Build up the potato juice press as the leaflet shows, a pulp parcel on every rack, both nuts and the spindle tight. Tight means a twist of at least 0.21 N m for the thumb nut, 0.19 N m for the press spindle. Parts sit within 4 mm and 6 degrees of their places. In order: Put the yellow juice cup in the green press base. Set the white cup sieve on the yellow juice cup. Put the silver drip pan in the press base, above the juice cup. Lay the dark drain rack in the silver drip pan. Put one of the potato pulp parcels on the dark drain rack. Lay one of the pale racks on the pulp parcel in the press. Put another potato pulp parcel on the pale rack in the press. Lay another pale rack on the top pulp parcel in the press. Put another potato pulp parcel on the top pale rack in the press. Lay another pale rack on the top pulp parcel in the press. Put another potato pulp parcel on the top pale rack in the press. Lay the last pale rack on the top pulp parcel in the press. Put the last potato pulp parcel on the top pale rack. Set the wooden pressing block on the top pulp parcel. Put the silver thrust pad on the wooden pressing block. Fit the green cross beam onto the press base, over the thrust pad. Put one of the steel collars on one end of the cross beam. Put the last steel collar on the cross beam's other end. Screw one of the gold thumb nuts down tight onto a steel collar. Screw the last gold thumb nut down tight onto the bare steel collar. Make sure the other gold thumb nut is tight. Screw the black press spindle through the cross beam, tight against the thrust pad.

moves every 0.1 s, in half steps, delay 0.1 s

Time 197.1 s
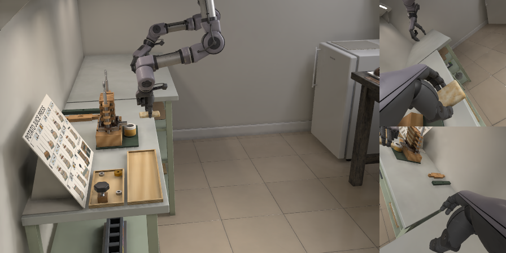C522 R434651840500600499420500439068t515505625i524589625m505588625r489540566l473538559e529581859 L453669714500600500516500401042t515482624i523425625m505425625r488457556l472460551e525589710

hold
hold
hold
hold
R501512514500490500500 L494490495500490500500
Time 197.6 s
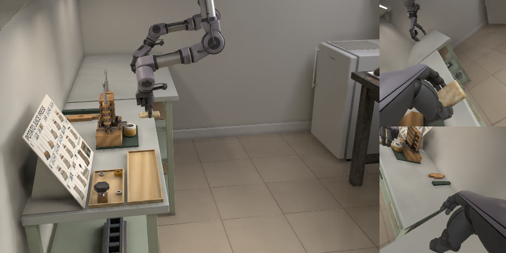C522 R434651839500600499420500439068t515505625i524589625m505588625r489540566l473538559e529581859 L454669714500600500516500401042t515482624i523425625m505425625r488457556l472460551e525589709

R502526529500480500500 L487480490500478500500
R501536542500470500500 L484472485500470500500
R502540546500466500500 L480468480500464500500
R501542552500464500500 L479466478500462500500
